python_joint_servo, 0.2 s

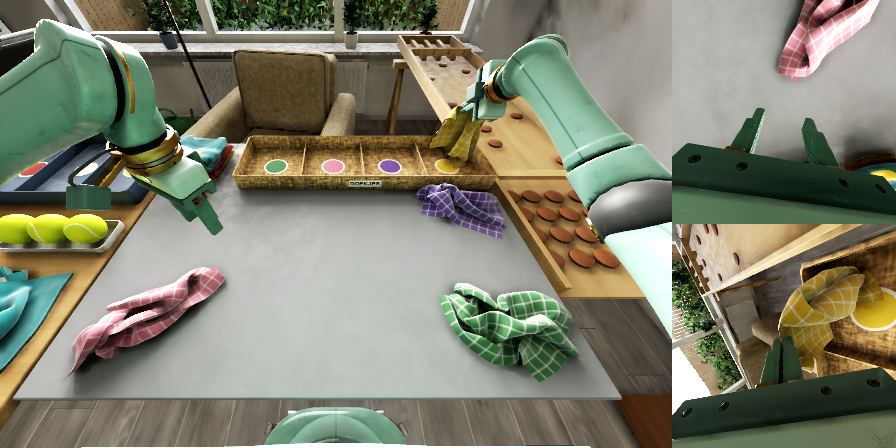R joints 89 30 -44 55 64 -73 -55, 826 -347 932, 75 -1 -67, -67 1 -75, 2. L joints 96 52 -65 122 145 -137 92, 458 227 912, 0 0 -100, 48 88 0, 50. Torso joints 180. Base. Head 0 52. Camera 217 0 1205, 62 0 -78, 0 -100 0
right.servo_j([1.551, 0.529, -0.771, 0.962, 1.116, -1.275, -0.966])
right.gripper.move(0.002)
left.servo_j([1.684, 0.913, -1.141, 2.129, 2.538, -2.390, 1.603])
left.gripper.move(0.050)
torso.move(0.180)
base.move(0.000, 0.000, 0.000)
head.move(-0.002, 0.901)

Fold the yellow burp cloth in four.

right.servo_j([1.549, 0.528, -0.773, 0.968, 1.109, -1.268, -0.961])
right.gripper.move(0.000)
head.move(-0.003, 0.900)
